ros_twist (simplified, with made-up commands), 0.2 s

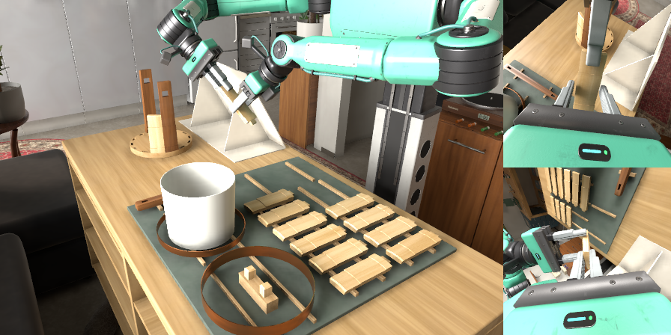R 533 -179 243, -25 68 -69, 18 -67 -72, 10. L 519 -133 208, 18 -67 -73, -97 -26 0, 50. Base. Camera 1166 650 541, -59 -67 -45, -75 66 0

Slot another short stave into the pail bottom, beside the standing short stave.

right_twist: {linear: {x: 0.033, y: -0.082, z: 0.039}, angular: {x: -0.03, y: 0.04, z: -0.04}}
right_gripper: {position: 0.000}
left_twist: {linear: {x: -0.032, y: 0.081, z: 0.081}, angular: {x: 0.03, y: 0.04, z: 0.04}}
left_gripper: {position: 0.050}
cmd_vel: {linear: {x: 0.000, y: 0.000}, angular: {z: 0.00}}
